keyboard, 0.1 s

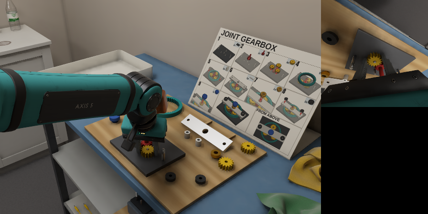R -39 551 687, 5 96 29, -98 0 18, 40. Camera 591, 0 51 86, 100 1 0

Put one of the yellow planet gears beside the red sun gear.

> z14
